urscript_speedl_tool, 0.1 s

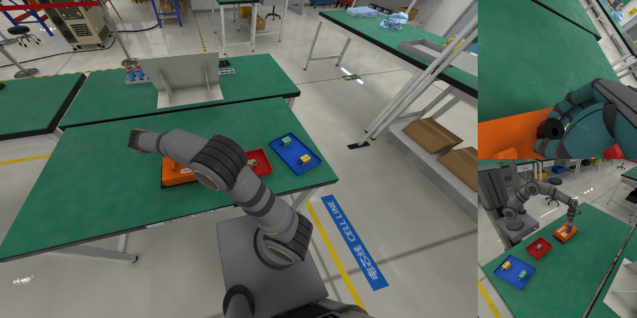R -229 544 410, 0 100 0, 67 0 75, 24, tips 14 21 104, 18 56 105, 3 58 105. Base. Head -14 54. Camera 623, 0 81 58, 100 0 0

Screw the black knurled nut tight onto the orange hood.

speedl(in_tool([0.003, 0.002, -0.002, -0.04, -0.01, -0.07]), a=5)
rq_move(181)
set_thumb([-0.005, -0.046, 0.010])
set_index([0.000, 0.032, 0.009])
set_middle([0.002, 0.025, 0.005])
set_base([0.000, 0.000, 0.00])
set_head([0.00, 0.00])
